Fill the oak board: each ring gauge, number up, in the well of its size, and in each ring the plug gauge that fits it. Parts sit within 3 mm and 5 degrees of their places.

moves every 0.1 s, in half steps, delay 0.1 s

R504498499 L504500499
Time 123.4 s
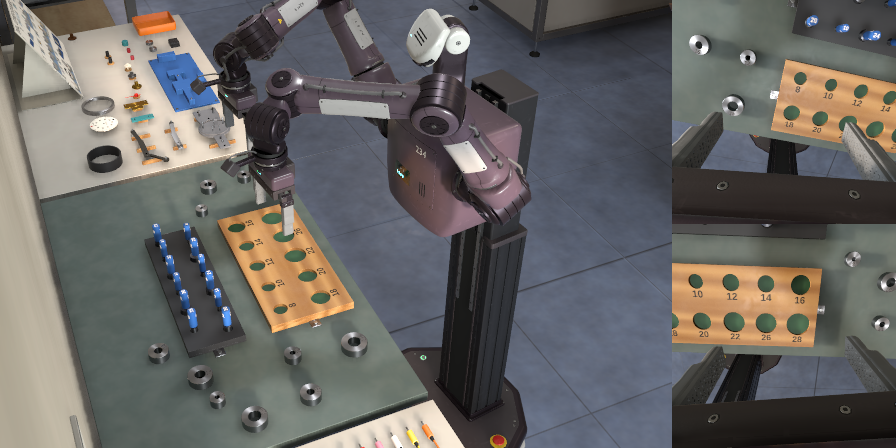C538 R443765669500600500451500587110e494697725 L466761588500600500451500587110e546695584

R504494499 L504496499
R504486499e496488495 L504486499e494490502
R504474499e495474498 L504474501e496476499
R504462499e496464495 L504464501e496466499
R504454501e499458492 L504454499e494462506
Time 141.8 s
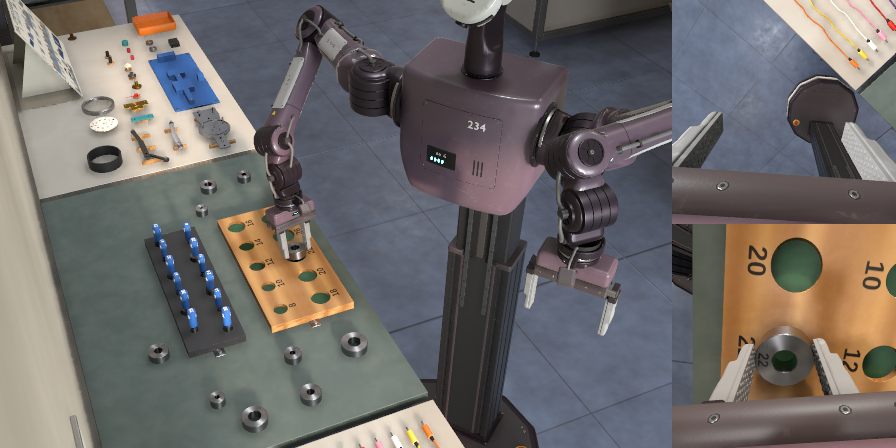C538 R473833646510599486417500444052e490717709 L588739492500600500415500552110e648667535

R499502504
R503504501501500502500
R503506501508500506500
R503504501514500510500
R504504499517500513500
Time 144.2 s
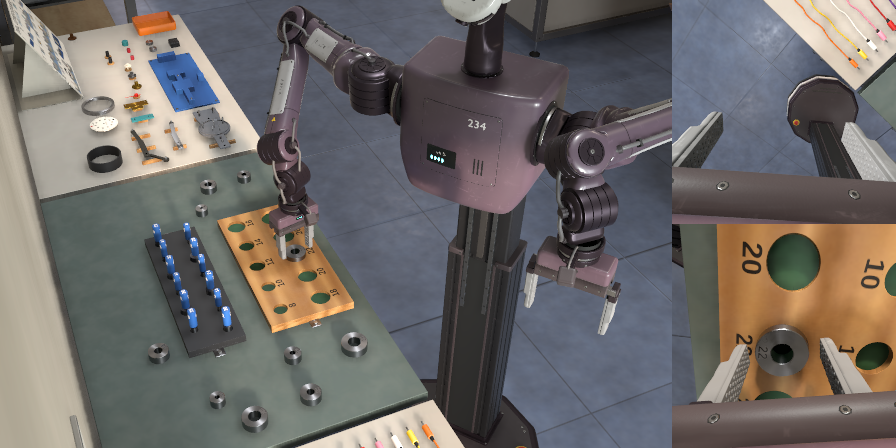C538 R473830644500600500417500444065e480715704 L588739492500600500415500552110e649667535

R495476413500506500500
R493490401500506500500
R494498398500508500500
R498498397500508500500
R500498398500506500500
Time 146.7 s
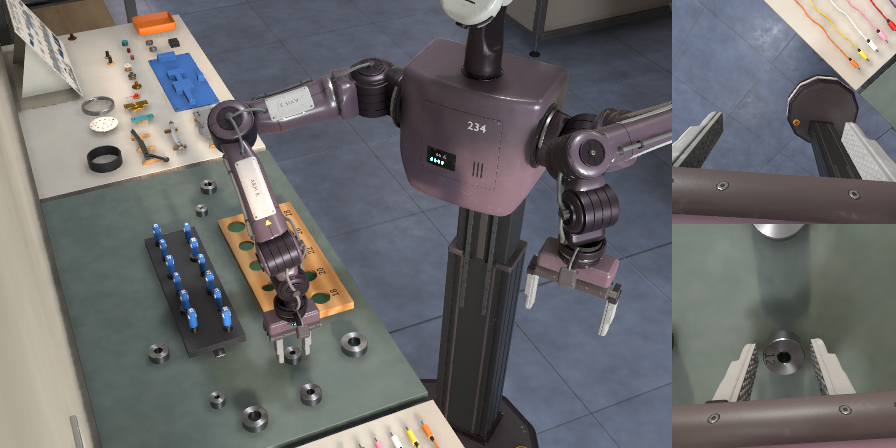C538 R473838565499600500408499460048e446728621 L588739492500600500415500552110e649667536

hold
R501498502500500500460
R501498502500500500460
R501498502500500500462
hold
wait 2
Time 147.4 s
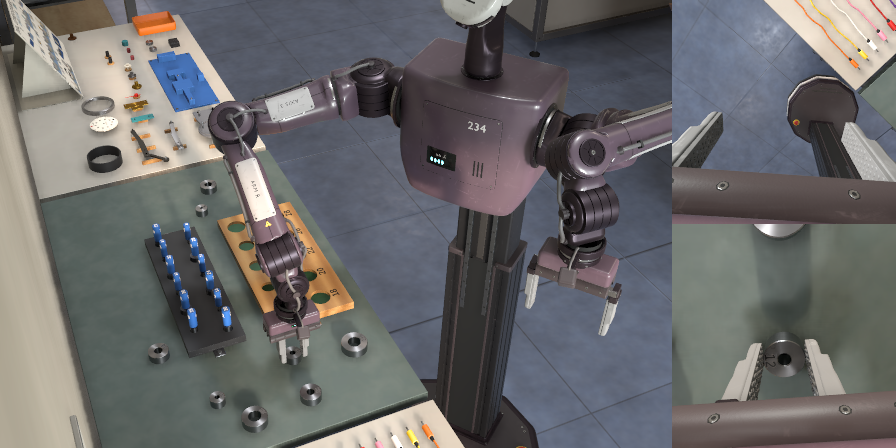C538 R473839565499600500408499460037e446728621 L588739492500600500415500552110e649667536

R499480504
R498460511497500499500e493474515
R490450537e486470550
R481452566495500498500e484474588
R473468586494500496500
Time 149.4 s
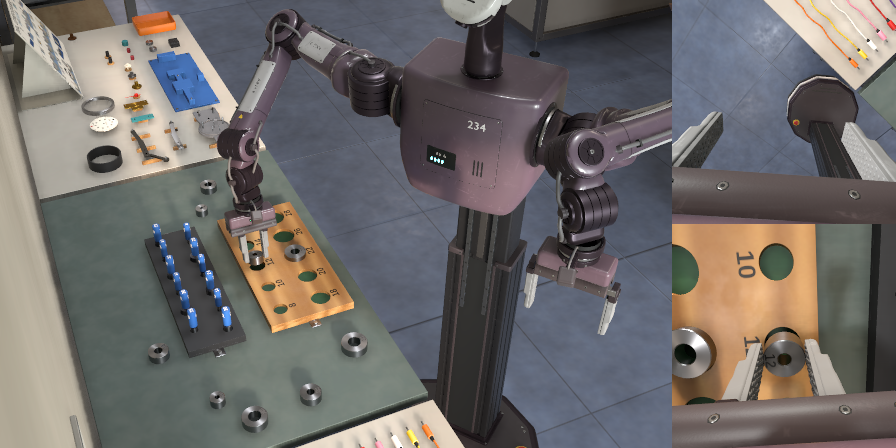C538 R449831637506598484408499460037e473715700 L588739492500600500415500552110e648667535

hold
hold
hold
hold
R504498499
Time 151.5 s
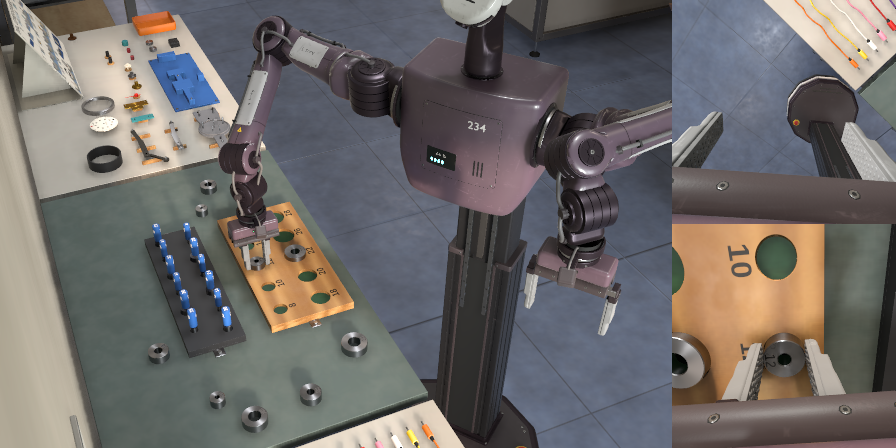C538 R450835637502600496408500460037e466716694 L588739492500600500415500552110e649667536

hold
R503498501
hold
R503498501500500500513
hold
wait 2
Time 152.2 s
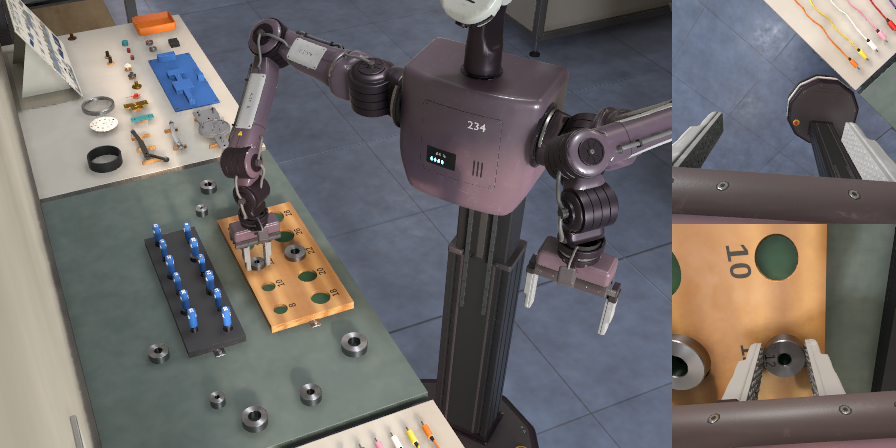C538 R450836637500600500408499460037e464717692 L588739492500600500415500552110e649667536

hold
hold
hold
hold
R503478501
R500454500500500500519
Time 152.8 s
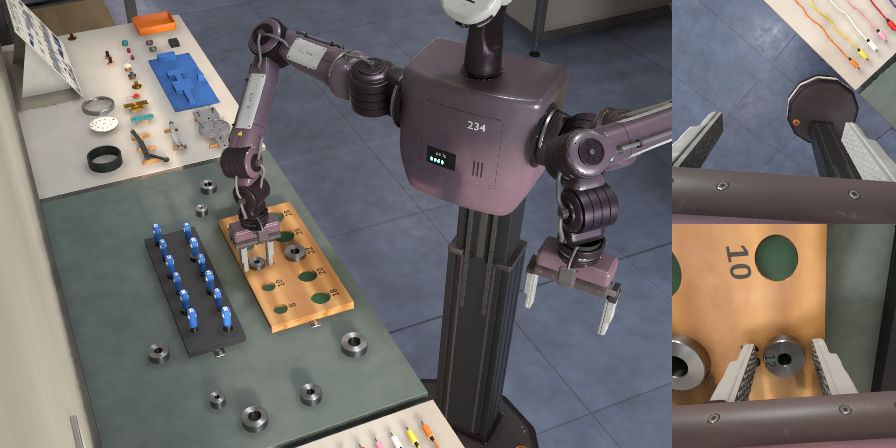C538 R450836637500600499408499460050e464717692 L588739492500600500415500552110e649667536

R493434487e520502516
R484424472e504506505
R465440449e474510473
R449468427
R438486414
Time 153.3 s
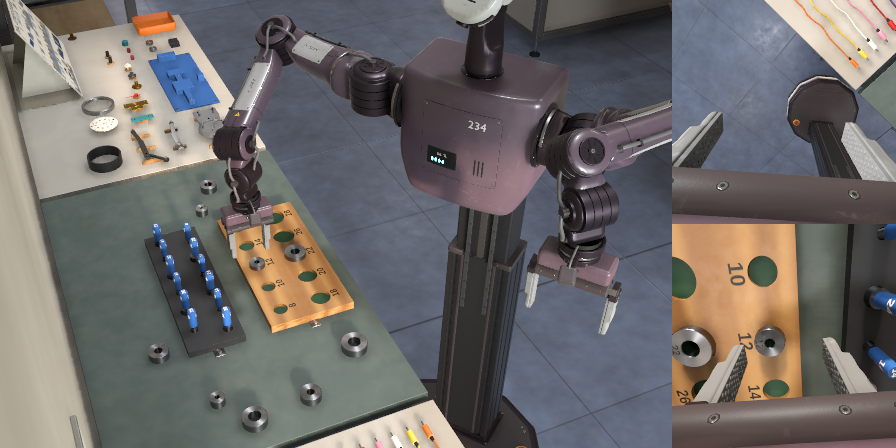C538 R445820630500600499408499460069e466717693 L588739492500600500415500552110e649667536

R438496414
R440498415
R443496416500500500500
R443496416
R444498418
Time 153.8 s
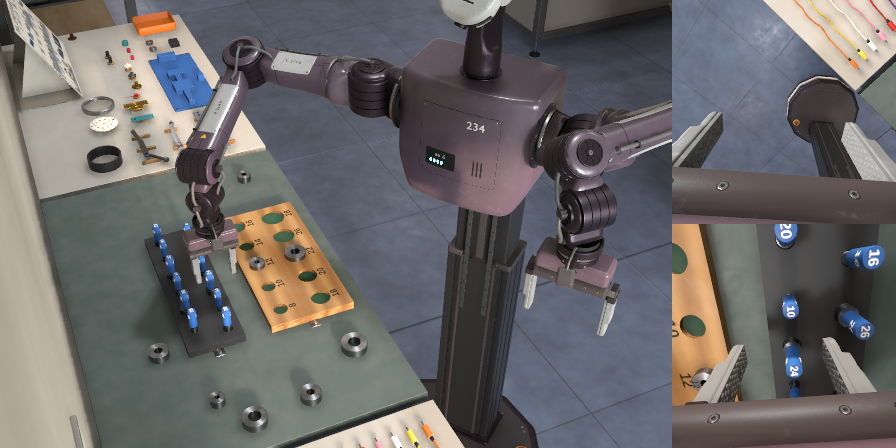C538 R428818606500600500408500460069e450719670 L588739492500600500415500552110e649667536

R441498417e470498396
R440498415
R438494414
R444500418
R450512429
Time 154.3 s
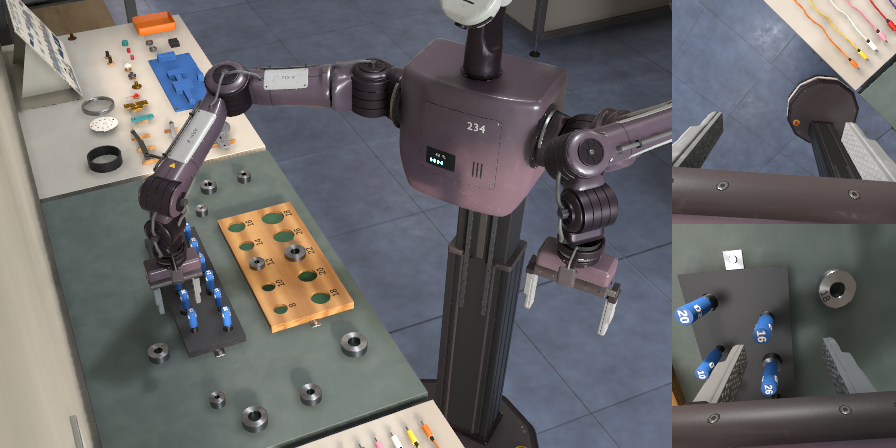C538 R410818582501600500408501460069e443719642 L588739492500600500415500552110e649668536

R458526441
R475532464
R492532488
R499520503
hold
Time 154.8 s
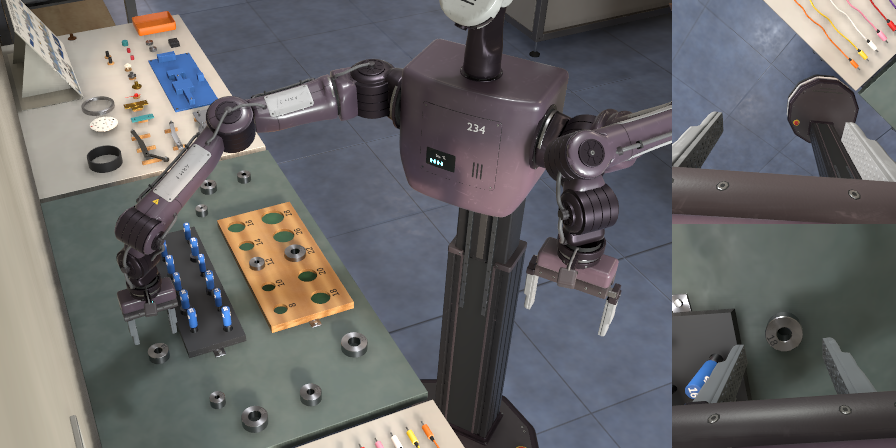C538 R401825568501600500408501460069e446725620 L588739491500600500415500552110e649668536

hold
hold
R504524499500500500494
R504548499
R505550502
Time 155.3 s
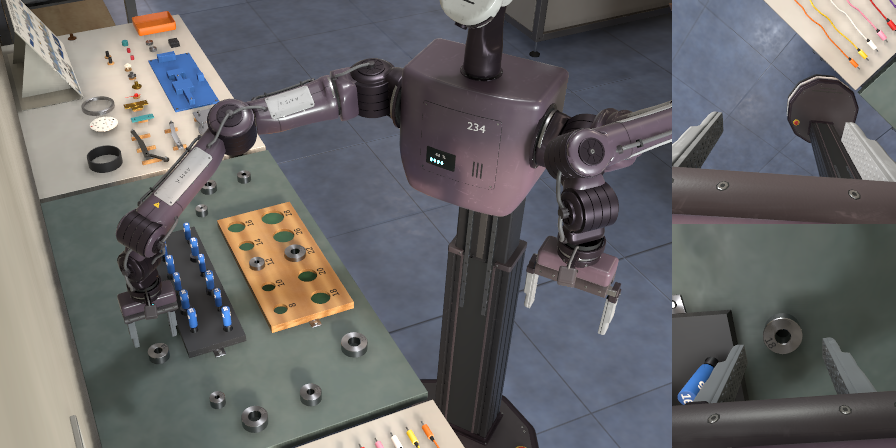C538 R401828568500600500408500460069e447727618 L588739492500600500415500552110e649668536

R503538503
R503526503499500503492
R503514503
R503504503500500500500
hold
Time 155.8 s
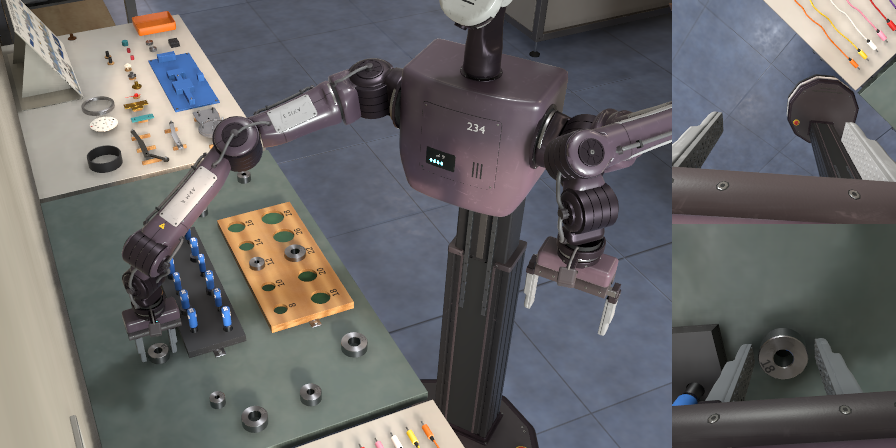C538 R401838568500600500408500460055e449734614 L588739492500600500415500552110e649668536

hold
R503498503500500500460
R503498503500500500460
R503498503500500500460
R503498503500500500490
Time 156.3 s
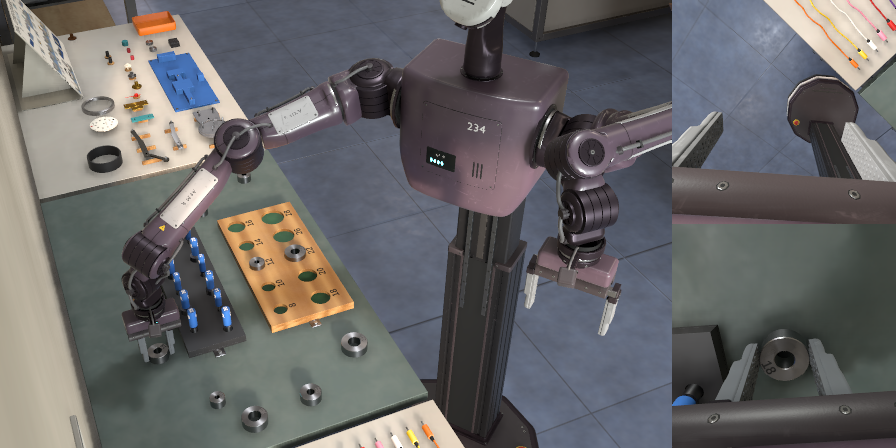C538 R401839568500600500408500460044e450734613 L588739492500600500415500552110e649668536

R503498503500500500490
R503498503500500500490
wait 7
R504498505
hold
hold
R506498504
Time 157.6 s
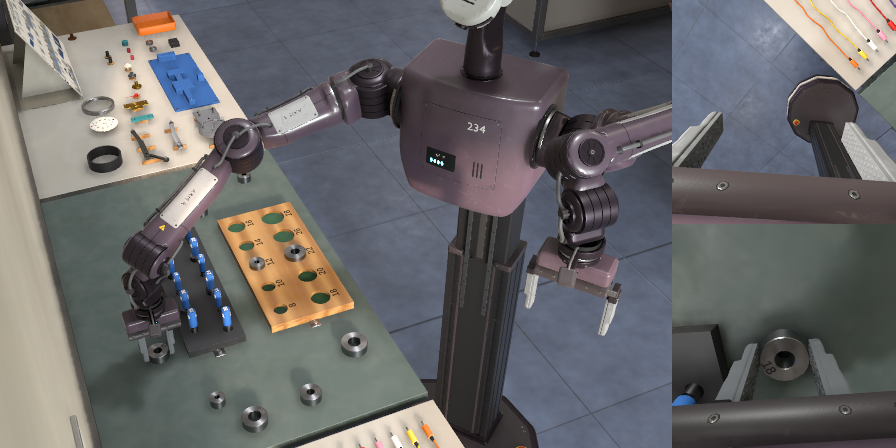C538 R401839568500600500408500460044e450734614 L588739492500600500415500552110e649668536

hold
R504494505
R503476503
R505452502498502501500
R515426505498506501500e480452541
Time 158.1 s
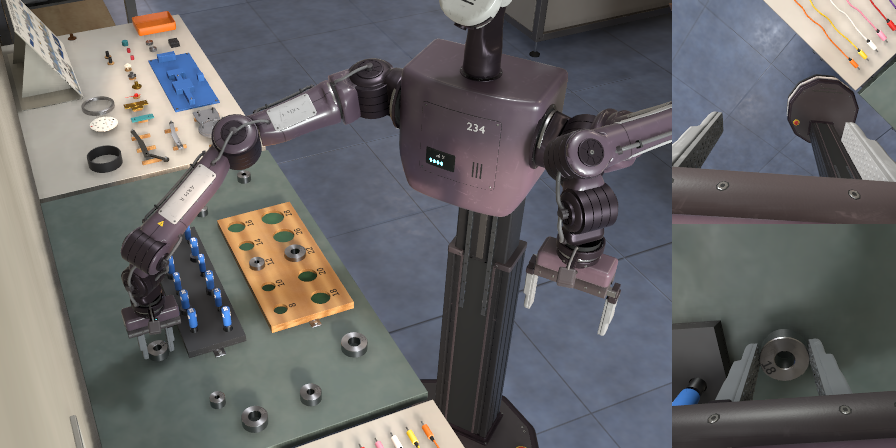C538 R401835568500600500408500460044e449733615 L588739492500600500415500552110e649668536

R525408512496508499500e476442559
R547412524495510498500
R566428532495510498500
R583454539496510499500
R594478543497510499500
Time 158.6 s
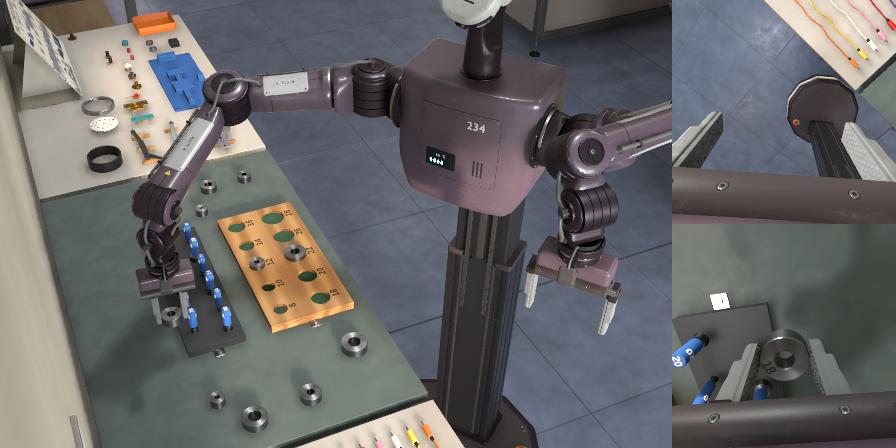C538 R412815574500600495405498469044e443720637 L588739492500600500415500552110e649667536

R598494544497508497500
R600498543495508498500
R600498543495510498500
R599498546497510497500
R599498546497510497500
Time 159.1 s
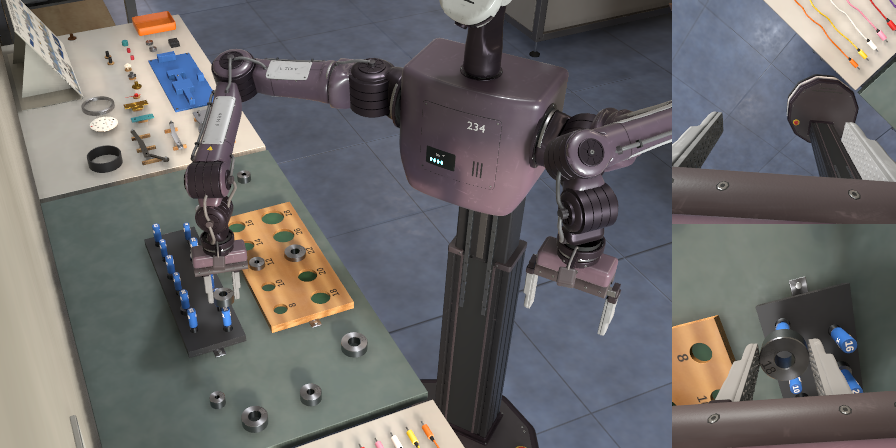C538 R439813586500600492403498478044e446719659 L588739492500600500415500552110e649667536

R599498546495510498500
R598498544496510499500
R598498544496508499500
R596500545495508498500
R597504547497510497500
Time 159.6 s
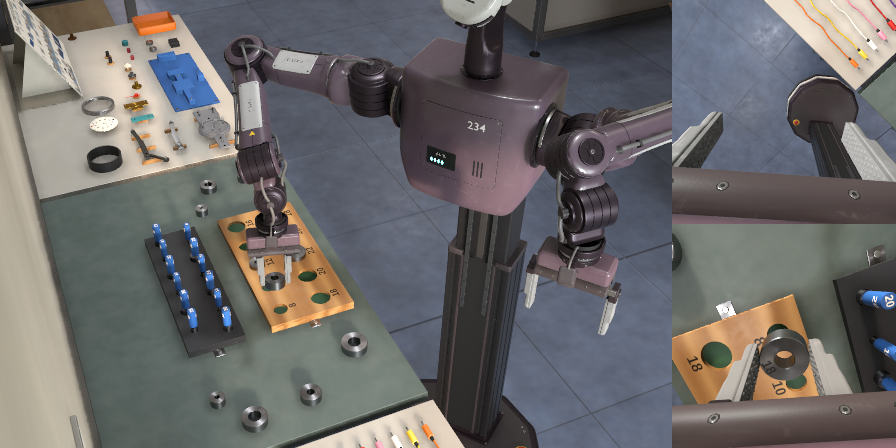C538 R466813598500599487401498487044e451718674 L588739492500600500415500552110e649667536

R592516544497510497500
R583534539496508499500
R561554528496508499500
R533564516495508498500
R513554508497506499500
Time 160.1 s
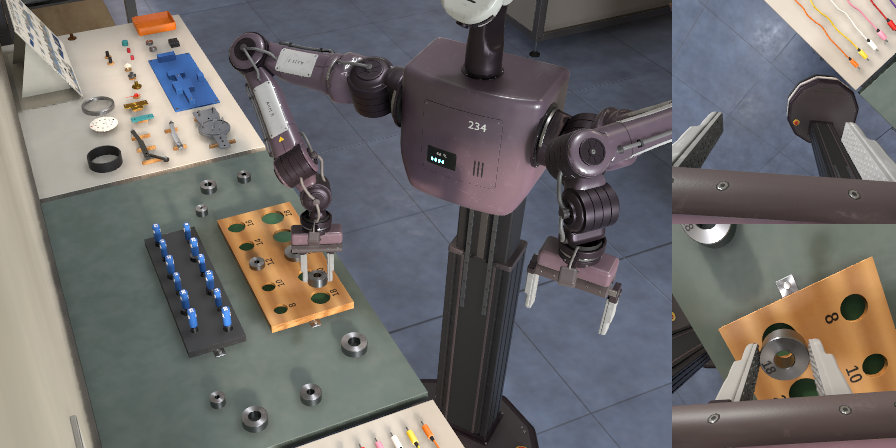C538 R487823608500599483400499496044e454718678 L588739492500600500415500552110e649667536

R503536503
R501516502
hold
hold
hold
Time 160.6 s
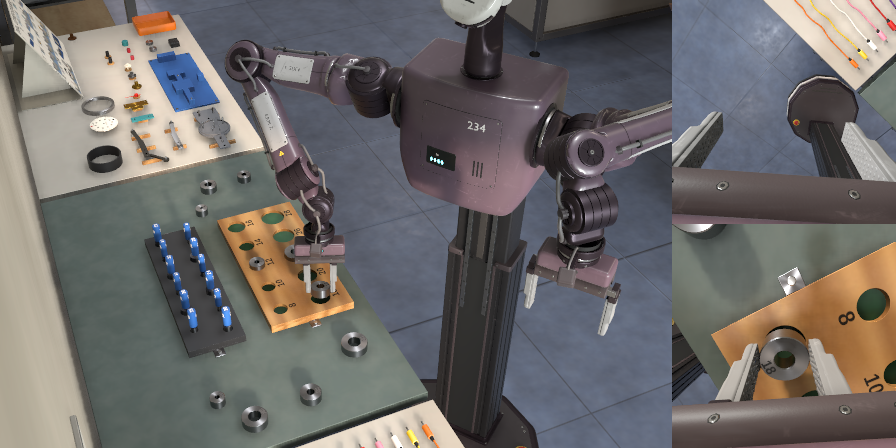C538 R488830608500598483400500498044e452721675 L588739492500600500415500552110e649667536

hold
hold
R500500500
R497500499
hold
hold
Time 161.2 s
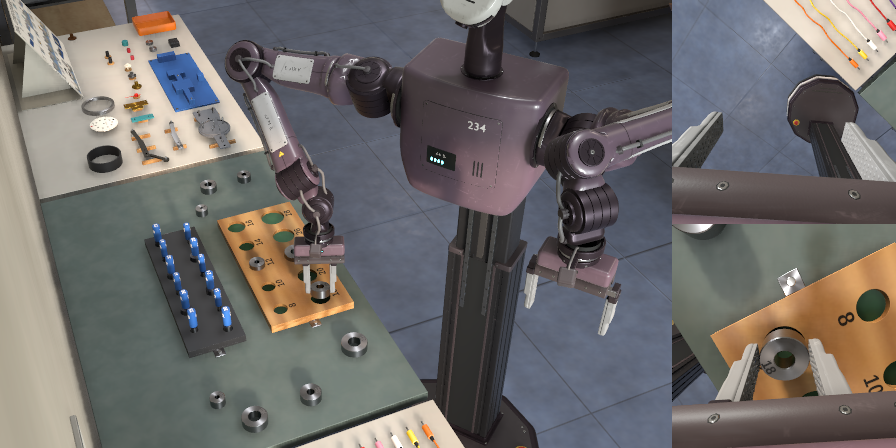C538 R488830608500598483400500498044e452721675 L588739492500600500415500552110e649667536

hold
R503508501
R503516501
R502512506
R503506508
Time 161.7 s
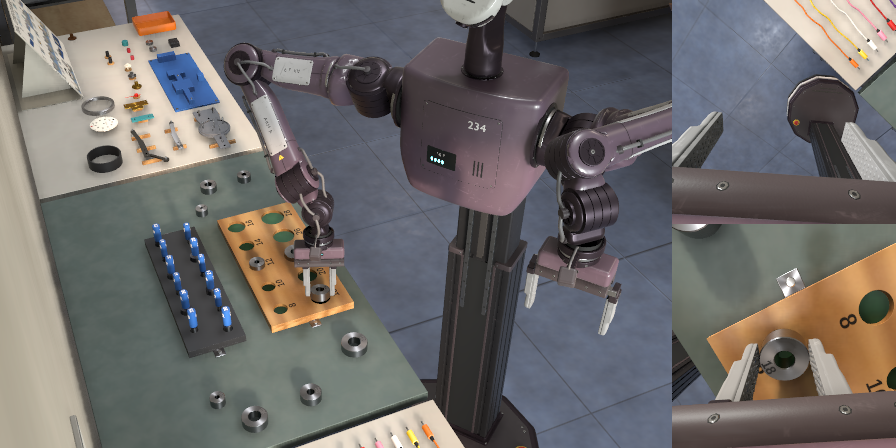C538 R488833608500598483400500498044e451722674 L588739492500600500415500552110e649667536

R503504508
R503506503502500499500
R503506501510500499500
R502504499519500500500
R502504499522500501500
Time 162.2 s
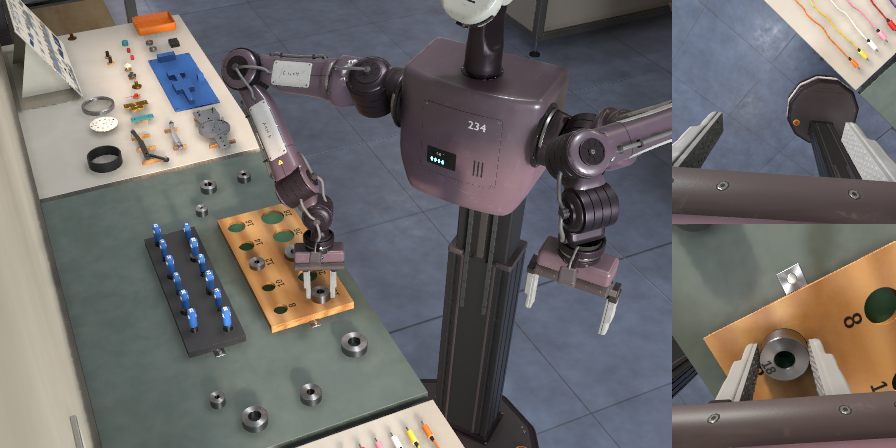C538 R488835608501599488400500498044e450723671 L588739492500600500415500552110e649667536

R501504497520500502500
R502502499513500502500
R500500500
hold
hold
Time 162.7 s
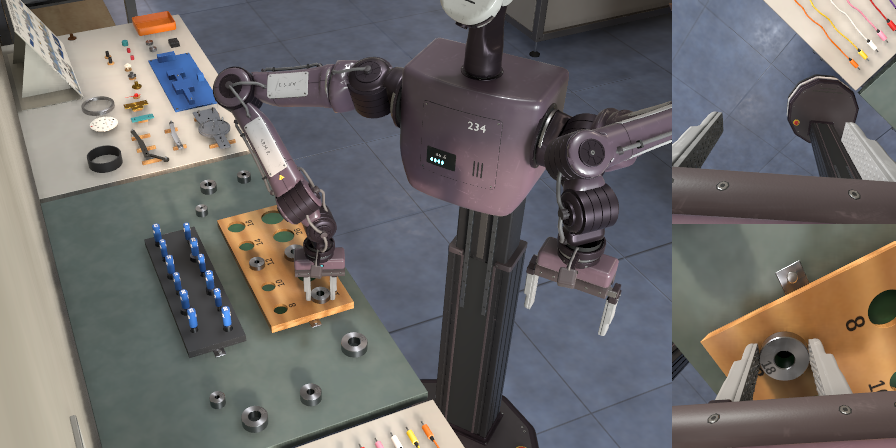C538 R488835608500600500400500498044e446728658 L588739492500600500415500552110e649667536

R501502502500500500513
hold
hold
hold
hold
hold
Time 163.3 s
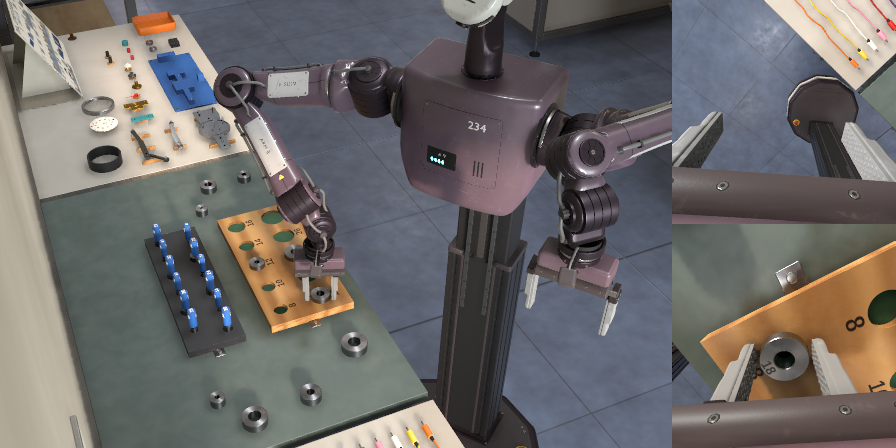C538 R488836608500600500400500498057e446728658 L588739492500600500415500552110e649667536

R503498501
hold
hold
hold
R500478500
R500460494500498500512
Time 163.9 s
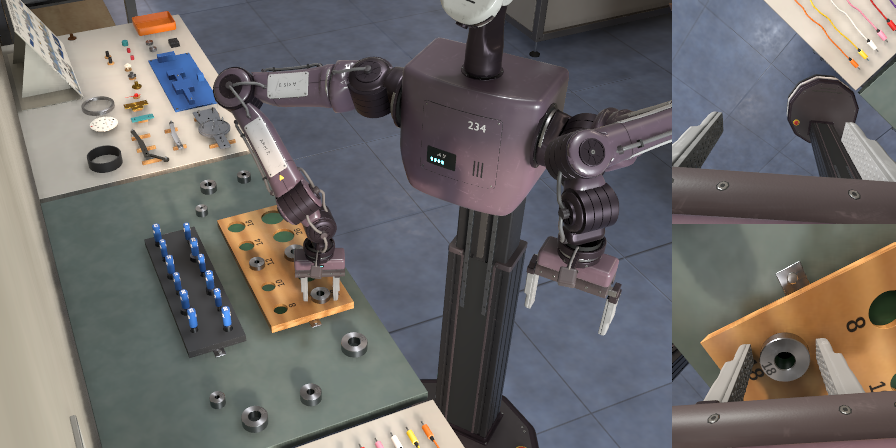C538 R488835608500600500400500498057e446728658 L588739492500600500415500552110e649667536

R498456465500494500500
R497462431500488500500
R495478408500484500500e487506407
R494492398500484500500
R493498396500484500500
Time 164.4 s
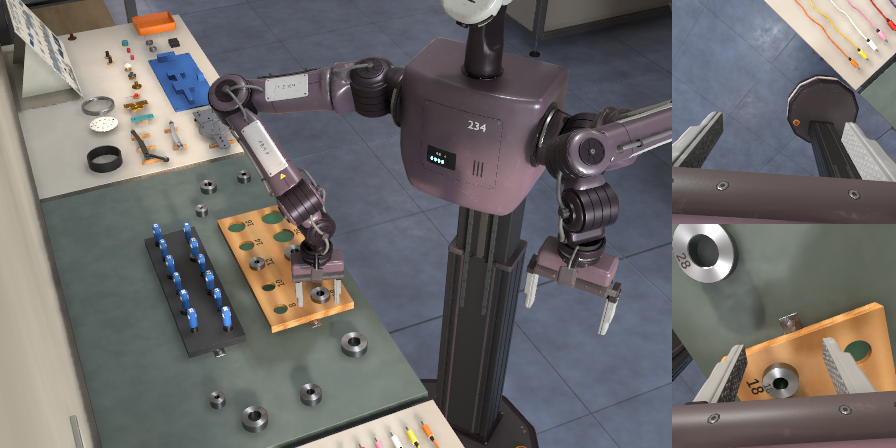C538 R487826591500600500401500488069e444728647 L588739492500600500415500552110e649667536

R497498399500484500500
R497498401500484500500
R495498400498484501500
R494498398498484501500e524500411
R494498398498484501500e528494412
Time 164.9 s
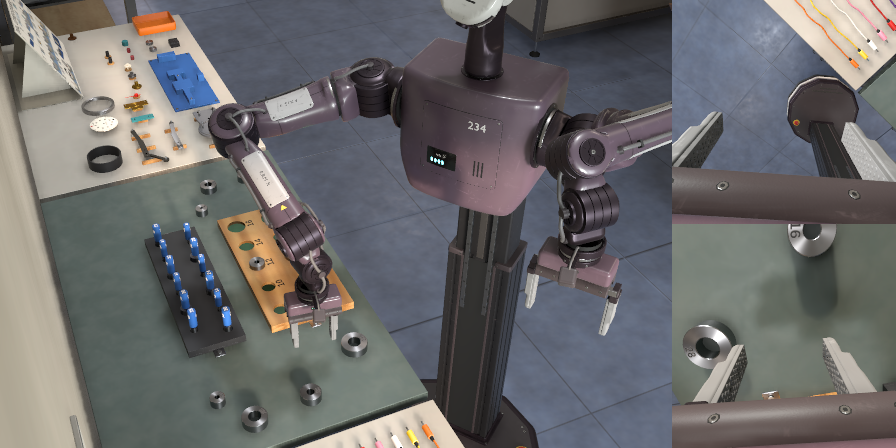C538 R485826562500600500404500473069e446730622 L588739492500600500415500552110e649667536

R494498405498484501500
R496498417500486500500
R497498437500490500500
R497498461498494501500
R498498484
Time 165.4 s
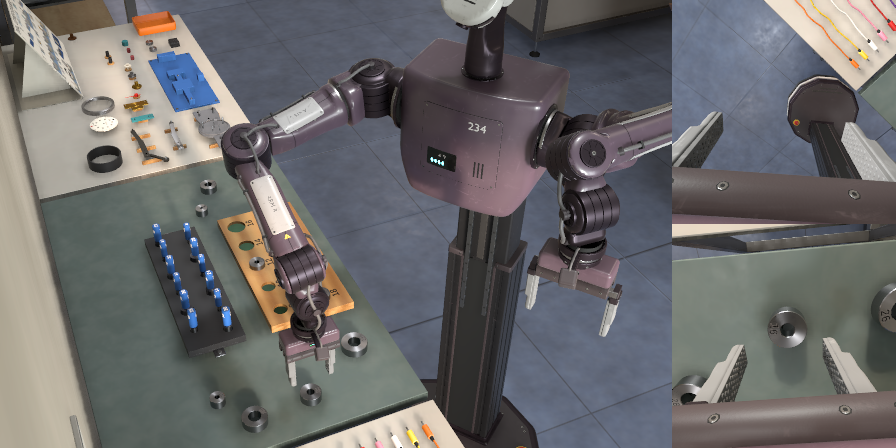C538 R484826539500600501408501461069e454730602 L588739491500600500415500552110e649667536

hold
hold
hold
hold
hold
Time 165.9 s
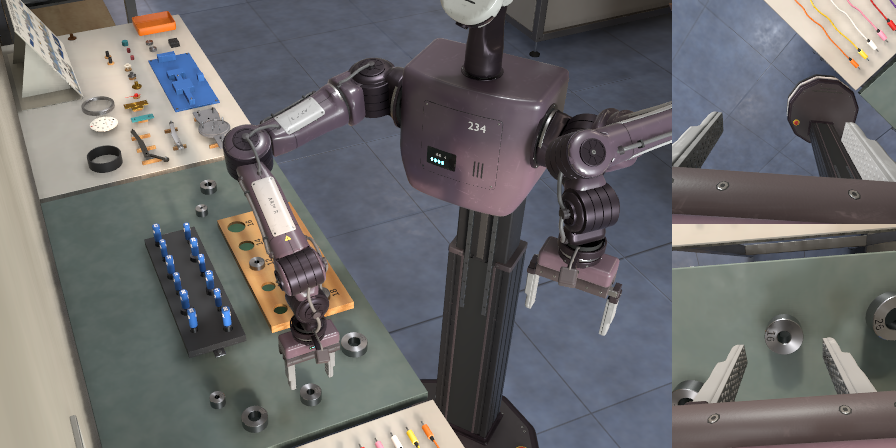C538 R484826538500600500408500460069e455730600 L588739492500600500415500552110e649667536

R499498504
hold
hold
hold
R499524503500500500494
